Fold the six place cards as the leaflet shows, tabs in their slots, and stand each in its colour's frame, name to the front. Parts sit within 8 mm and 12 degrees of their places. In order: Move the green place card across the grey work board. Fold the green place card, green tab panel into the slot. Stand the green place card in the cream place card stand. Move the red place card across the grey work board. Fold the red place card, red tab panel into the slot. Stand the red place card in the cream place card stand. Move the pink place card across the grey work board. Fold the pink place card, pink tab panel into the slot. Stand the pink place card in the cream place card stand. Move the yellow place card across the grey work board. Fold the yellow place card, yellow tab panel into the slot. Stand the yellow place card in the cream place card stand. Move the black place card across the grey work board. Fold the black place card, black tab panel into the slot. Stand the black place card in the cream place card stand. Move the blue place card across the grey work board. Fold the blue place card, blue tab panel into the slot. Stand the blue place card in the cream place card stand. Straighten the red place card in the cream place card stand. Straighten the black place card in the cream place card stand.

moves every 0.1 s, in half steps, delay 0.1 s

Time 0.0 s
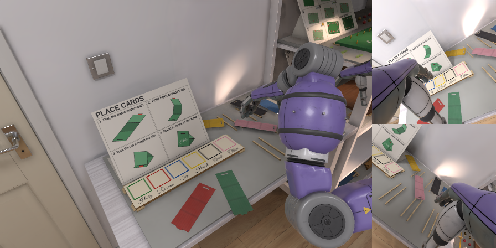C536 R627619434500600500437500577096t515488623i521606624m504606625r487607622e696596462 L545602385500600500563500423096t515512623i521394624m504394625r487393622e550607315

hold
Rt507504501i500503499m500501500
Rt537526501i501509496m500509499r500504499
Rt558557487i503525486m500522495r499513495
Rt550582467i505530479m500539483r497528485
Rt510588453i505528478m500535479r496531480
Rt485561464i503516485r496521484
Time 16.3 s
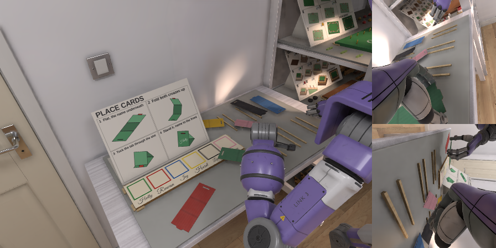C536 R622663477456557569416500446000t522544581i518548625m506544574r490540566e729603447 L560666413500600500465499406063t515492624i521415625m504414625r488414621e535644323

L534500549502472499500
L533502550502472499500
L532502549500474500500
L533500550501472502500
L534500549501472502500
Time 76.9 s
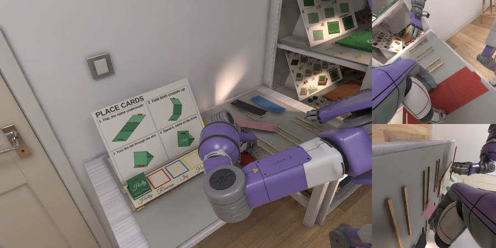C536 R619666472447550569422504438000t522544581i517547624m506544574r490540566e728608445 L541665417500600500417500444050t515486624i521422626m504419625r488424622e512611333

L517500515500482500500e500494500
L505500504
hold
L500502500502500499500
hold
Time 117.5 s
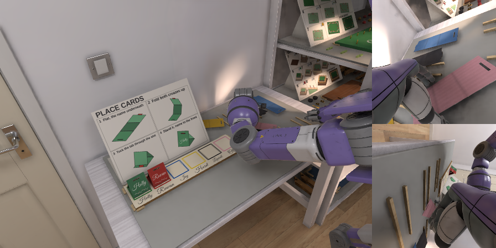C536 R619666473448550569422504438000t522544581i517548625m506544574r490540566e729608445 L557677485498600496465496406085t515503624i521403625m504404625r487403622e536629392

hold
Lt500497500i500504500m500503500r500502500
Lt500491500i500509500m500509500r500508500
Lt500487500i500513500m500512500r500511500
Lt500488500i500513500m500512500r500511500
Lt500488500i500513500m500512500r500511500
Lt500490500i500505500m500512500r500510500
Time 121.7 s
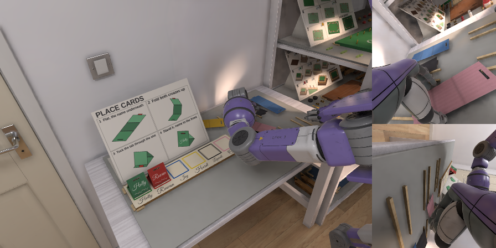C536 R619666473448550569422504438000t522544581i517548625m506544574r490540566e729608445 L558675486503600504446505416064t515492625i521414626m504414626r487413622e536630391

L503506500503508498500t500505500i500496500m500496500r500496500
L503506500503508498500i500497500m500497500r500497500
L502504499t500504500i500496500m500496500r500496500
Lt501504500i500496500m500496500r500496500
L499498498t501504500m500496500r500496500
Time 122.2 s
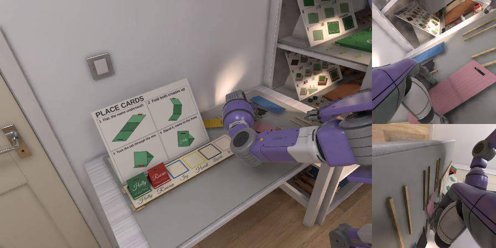C536 R619666473448550569422504438000t522544581i517548625m506544574r490540566e729608445 L559677486505600507440509420074t514497625i521409626m504409626r487408622e537631391

L498498497i500498500
L498500497e492494496
L498500497
L498500497
hold
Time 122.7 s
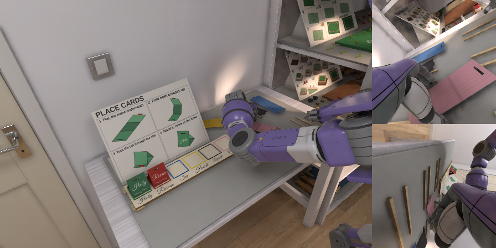C536 R619666473448550569422504438000t522544581i517548625m506544574r490540566e729608445 L558676485505600507440509420082t515502625i521405626m504405626r487404622e535630391

hold
hold
L504500499
L508500497498500501500t500499500i500501500m500501500r500501500
L513500494497500502500t500497500
L516500491495498503500t500499500
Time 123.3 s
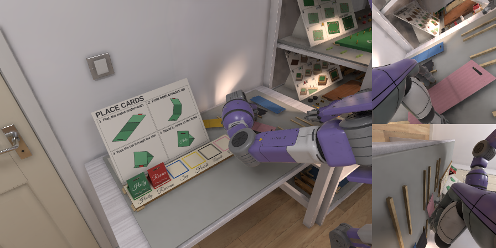C536 R619666473448550569422504438000t522544581i517548625m506544574r490540566e729608445 L559676484505600506440508420082t515502625i521405626m504405626r487404622e535630390

L521502488493498505500t500499500r500501500
L524502488493498505500t500496500i500503500m500502500r500501500
L522502490493498505500t499500500i500499500m500500499
L519502492t500496500i500502500m500502500
L513504494498500501500t500502500i500499500m499500500
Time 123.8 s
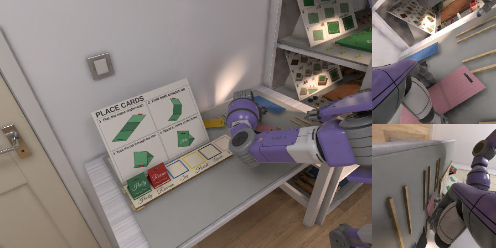C536 R619666473448550569422504438000t522544581i517548625m506544574r490540566e729608445 L564677481501600501442501419076t515498625i521407626m504407625r487405622e535630390

L507506495m500500501
L503504498
L503504498
Lr501501499
L502504499
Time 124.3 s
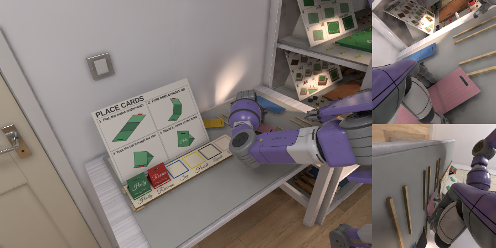C536 R619666473448550569422504438000t522544581i517548625m506544574r490540566e729608445 L566677480500600501442501419079t515500625i521406626m504406626r487405622e535631390

hold
Lr501501500
Lt500499500i500501500m500502500r501505501
Lt500494500i500507500m500507500r501510501
Lt500490500i500511500m500511500r500514501
Lt500490499i500510499m500512499r500513500
Lt500491499i500510499m500512499r500506500
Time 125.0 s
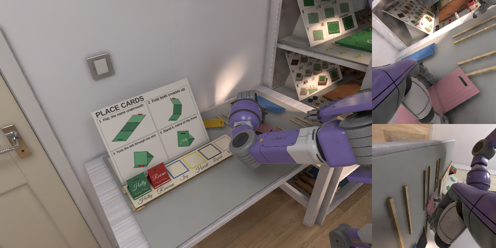C536 R619666473448550569422504438000t522544581i517548625m506544574r490540566e729608445 L567678480500600501442501419067t515495625i521413626m504412626r488414622e535631390

Lt500499500i500499500m500499499r500500499
Lt500491500i500504500m500503499r500499500
Lr500503500
Lt500493500i500505500m500504500r500505500
Lt500494500i500505500m500504500
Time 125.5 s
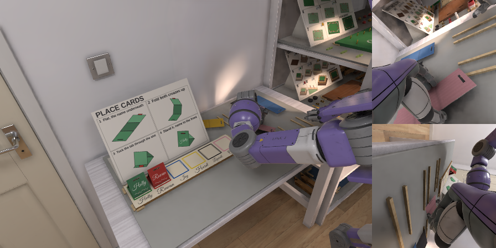C536 R619666473448550569422504438000t522544581i517548625m506544574r490540566e729608445 L567678480500600500442500419053t515487624i521419625m504419625r488420621e535631390

Lt500495500i500505500m500505500r500502500
Lt500495500i500505500m500505500r500505500
Lt500495499m500505499
Lt500496500m500504500r500503500
L496502498498496501500t500501500i500499500m500499500r500498500
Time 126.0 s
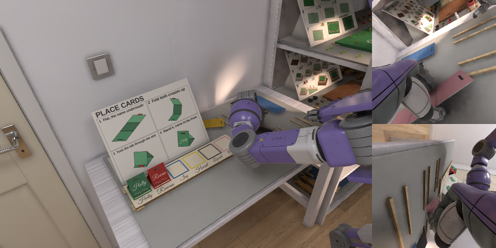C536 R619666473448550569422504438000t522544581i517548625m506544574r490540566e729608445 L567678480500600501442500419042t516481624i521425625m504424625r488427621e535631390

L495502496498494501500i500499500r500498500
L494500495500496500500t500503500i500499500m500498500r500497500
L497500495t500501500m500501500r500499500
L498500497t500501500m500499500r500499500
L498498497t500502500i500498500m500498500r500498500
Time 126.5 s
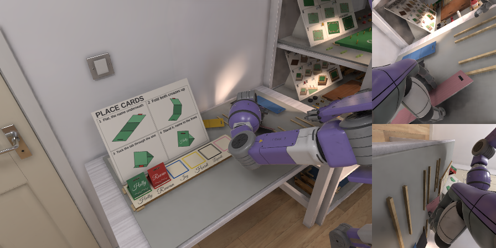C536 R619666473448550569422504438000t522544581i517548625m506544574r490540566e729608445 L566678479500600500444500417044t515482624i521424625m504422625r488425621e535631388

L498496497t500508500i500490500m500492500r500491500
L499496496t500503500i500497500m500498500r500496500
L498496497t500507500i500494500m500495500r500492500
L498498497t500509500i500492500m500492500r500490500
Lt500509500i500492500m500492500
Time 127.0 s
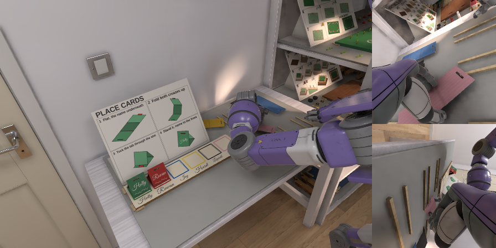C536 R619666473448550569422504438000t522544581i517548625m506544574r490540566e729608445 L565677478500600500444500417055t515487624i521418626m504417625r488419621e534631388

L499500498
hold
Lt500501500
hold
hold
L500498500
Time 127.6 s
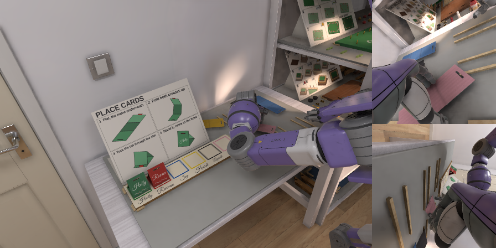C536 R619666473448550569422504438000t522544581i517548625m506544574r490540566e729608445 L565677478500600500444500417072t515497624i521410626m504410625r487409621e534631387

L503494500
L501492502
L500494503500498500500t500497500i500502500m500503500r500503500
L499496506500490500500t500496500i500501500m500501500
L501498509502484499500t500493500i500503500m500502500r500505500
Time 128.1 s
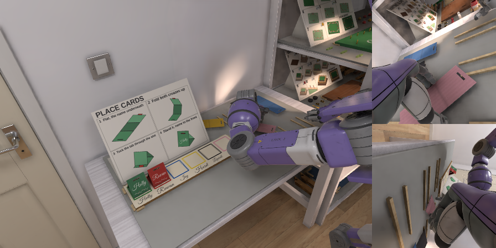C536 R619666473448550569422504438000t522544581i517548625m506544574r490540566e729608445 L565675478500600500445500416069t515495624i521411626m504411625r488411621e533631387

L504500509502482499500t500496500i500504500m500504500r500504500
L505498507502482499500t500497500i500502500m500502500
L502500503t500493500i500504500m500503500
L500500503500496500500t500499500i500501500m500501500
Lt500502500i500501500m500502500
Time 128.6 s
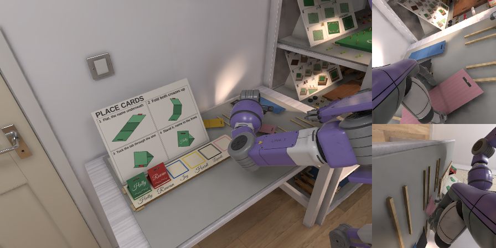C536 R619666473448550569422504438000t522544581i517548625m506544574r490540566e729608445 L566675480501600501456502410060t515489624i521415626m504414625r488415621e534632387

L500500500
hold
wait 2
L500502497
hold
hold
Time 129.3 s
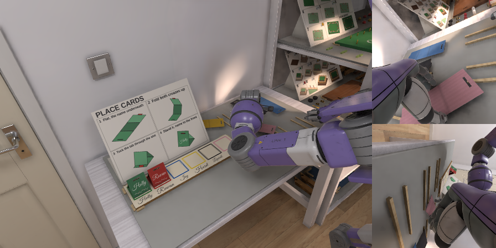C536 R619666473448550569422504438000t522544581i517548625m506544574r490540566e729608445 L566675480501600501457501410060t515491624i521416626m504416625r488415621e534632387

hold
L500502500
L500504500
L500506500
L501506502
L501506502
hold
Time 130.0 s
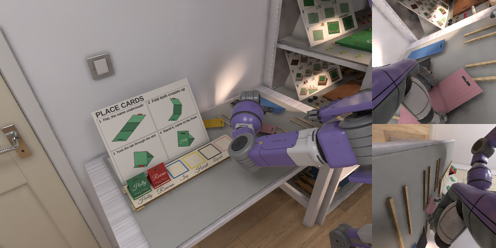C536 R619666473448550569422504438000t522544581i517548625m506544574r490540566e729608445 L566676480501600501457501410060t515491624i521416626m504416625r488415621e534633387

L500502500
hold
hold
hold
Lt500494500i500505500m500506500r500506500
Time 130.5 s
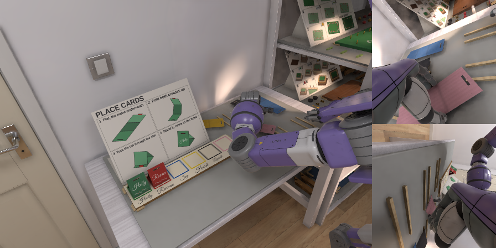C536 R619666473448550569422504438000t522544581i517548625m506544574r490540566e729608445 L566677480501600501457501410060t515491624i521416626m504416625r488415621e535633387

Lt500489500i500511500m500511500r500511500
Lt500496500i500502500m500501500r500505500
Lt500496500i500499500m500498500
hold
Lt500493499i500504499m500503499r500502500
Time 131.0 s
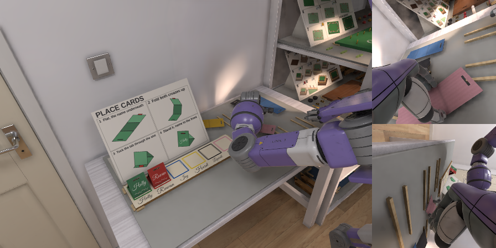C536 R619666473448550569422504438000t522544581i517548625m506544574r490540566e729608445 L566677480501600501457501410051t515485624i521420626m504418625r488422621e535633387

Lr500504500
hold
L500498500
L499496498
L499494498
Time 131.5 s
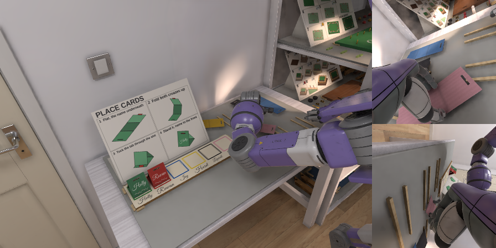C536 R619666473448550569422504438000t522544581i517548625m506544574r490540566e729608445 L566677480501600501457501410048t515484624i521424625m504417625r488425621e535633387

L499490498
L500488500
L500486500
L500486500
L500488500
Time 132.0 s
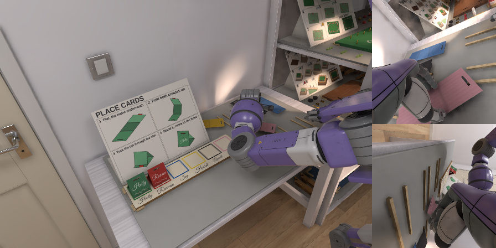C536 R619666473448550569422504438000t522544581i517548625m506544574r490540566e729608445 L566673480501600501457501410048t515484624i521424625m504417625r488426621e534632387

L500492500
hold
L500498500
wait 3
L500500500500504500500
L500500497500508500500
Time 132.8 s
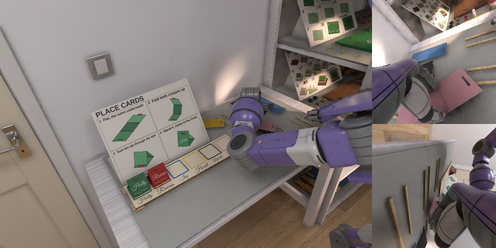C536 R619666473448550569422504438000t522544581i517548625m506544574r490540566e729608445 L566672480501600501457501410048t515484624i521424625m504417625r488426621e533631387

L503498493500514500500
L503498491500522500500
L505498489500528500500
L505498487498530501500
L506498484498530501500
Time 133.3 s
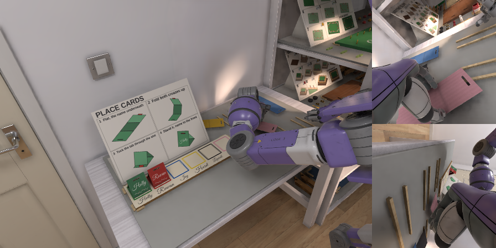C536 R619666473448550569422504438000t522544581i517548625m506544574r490540566e729608445 L566672478501600501443501418048t515484624i521424625m504417625r488426621e533630388

L506498484500530500500
L504498485500530500500
L504498485500530500500
L505498487500530500500
L507500485498530501500e500488510
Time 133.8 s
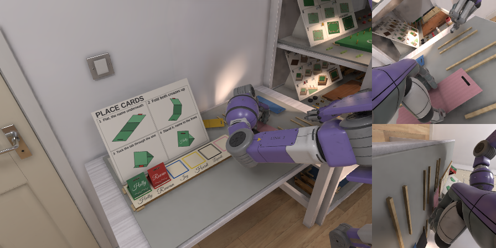C536 R619666473448550569422504438000t522544581i517548625m506544574r490540566e729608445 L568671474500600501422501437048t515484624i521424625m504417625r488426621e533629389

L506500484498530501500
L504500485499530498500
L504500485499530498500
L505500487498528501500
L507500485498530501500
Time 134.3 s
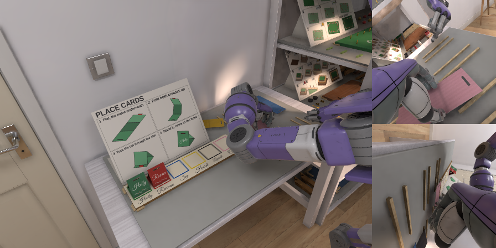C536 R619666473448550569422504438000t522544581i517548625m506544574r490540566e729608445 L569671469501600501407501462048t515484624i521424625m504417625r488426621e534627391

L509500484498530501500
L507500485498530501500
L507500485498530501500
L506500484497530500500
L507500483499530498500
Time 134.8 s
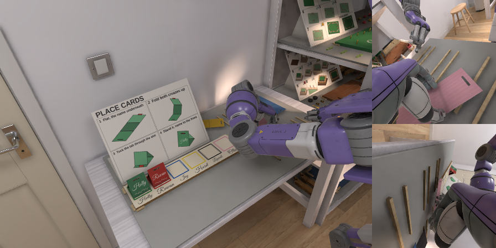C536 R619666473448550569422504438000t522544581i517548625m506544574r490540566e729608445 L571671465500600500401499490048t515484624i521424625m504417625r488426621e536625395

L509500484500530500500
L507500485498530501500
L507500485498530501500
L507502485498530501500
L506500484498530501500
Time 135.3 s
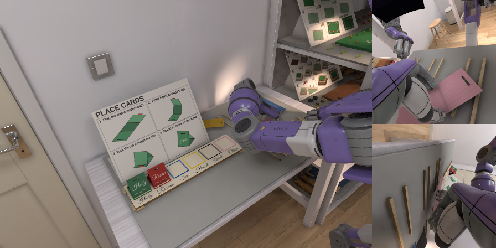C536 R619666473448550569422504438000t522544581i517548625m506544574r490540566e729608445 L573671461500600499402500518048t515484624i521424625m504417625r488426621e538624398

L506498484498530501500
L509500484497530500500e506488513
L509500484497530500500
L506500484498530501500e501480512
L506500484500530500500
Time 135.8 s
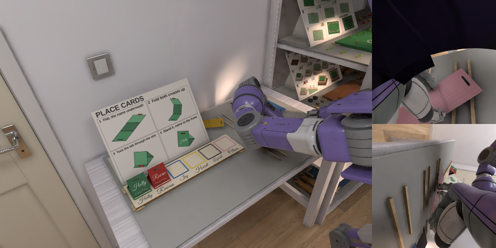C536 R619666473448550569422504438000t522544581i517548625m506544574r490540566e729608445 L575671457499600498410500543048t515484624i521424625m504417625r488426621e541622402

L506500484500530500500e502482510
L507500483497530500500e502480510
L509500484497528500500e502478513
L509500484498528501500e504478512
L506498484498530501500
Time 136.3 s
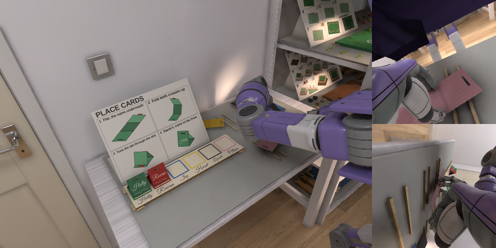C536 R619666473448550569422504438000t522544581i517548625m506544574r490540566e729608445 L576671452498600497426500567048t515484624i521424625m504417625r488426621e541617405

L506500484499530498500e504486509
L507504483499526498500
L507506485498518501500e501490504
L506512488498510501500
L506514491500504500500
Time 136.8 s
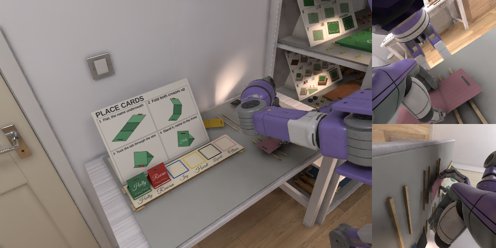C536 R619666473448550569422504438000t522544581i517548625m506544574r490540566e729608445 L578672448497600497446501584048t515484624i521424625m504417625r488426621e542613407

L505512494
L503506498500500500500
hold
hold
hold
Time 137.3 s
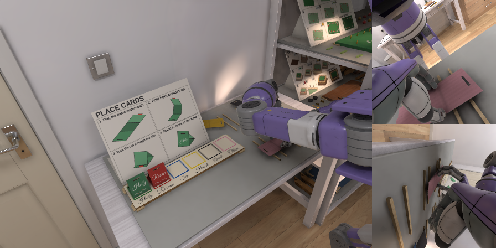C536 R619666473448550569422504438000t522544581i517548625m506544574r490540566e729608445 L579674446497600497448501585048t515484624i521424625m504417625r488426621e542614406

hold
L498504501
L498506504
L500506503
L500506500
L500506500
hold
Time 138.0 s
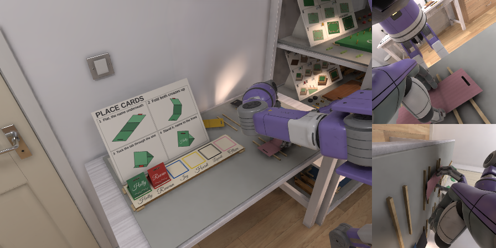C536 R619666473448550569422504438000t522544581i517548625m506544574r490540566e729608445 L579675447497600497448501585048t515484624i521424625m504417625r488426621e542615407

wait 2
Lt500496500i500499501r500499500
Lt500499500i500496501m500503500r500496500
Lt500504500i500494500m500501500r500492500
Lt500506500i500494500m500499500r500492500
Lt500506500
